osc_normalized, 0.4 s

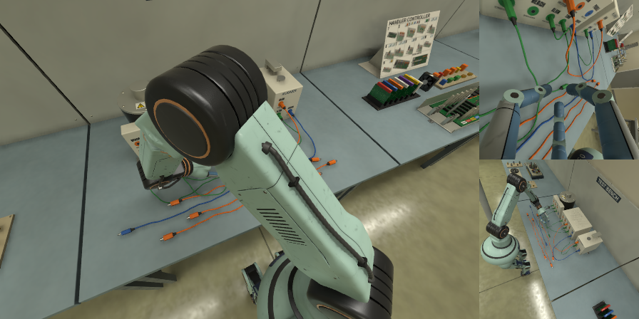R 427 101 108, 29 -77 -58, -71 -57 40, 28, tips 0 -22 146, 19 11 147, -19 11 147. Base. Head -22 55. Camera 39 183 669, 53 -22 -82, -38 -93 0

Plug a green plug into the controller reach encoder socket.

[-0.096, -0.377, -0.171, -0.006, 0.001, -0.325, 0.62, 0.000, 0.000, 0.000, 0.000, 0.000, 0.000, 0.000, 0.000, 0.000, 0.000, 0.000, 0.000, 0.000, 0.000]
